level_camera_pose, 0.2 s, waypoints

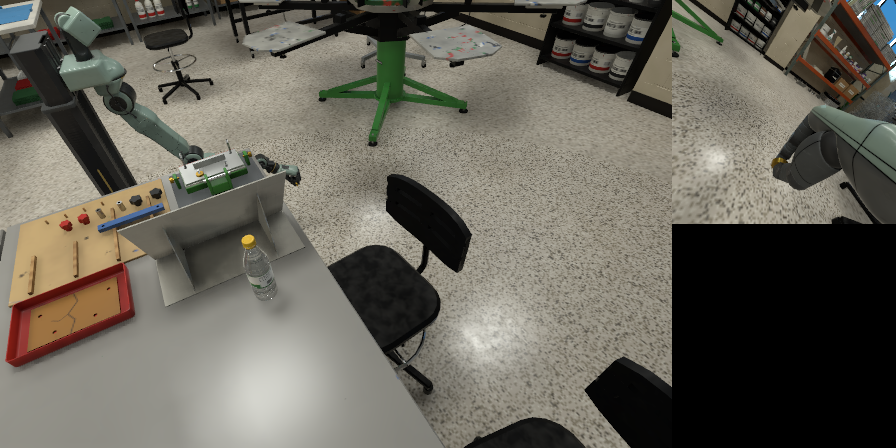R -327 1346 1706, 22 97 4, 96 -23 14, 0, tips 19 43 149, 22 64 151, 8 54 75, -13 52 68. Base. Camera 1747, -5 71 71, 100 7 0
R418836677522597504596477514000t500500500i500500500m500500500r500500500 B500500500

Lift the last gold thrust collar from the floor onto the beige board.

R418832677t502513496i502488496
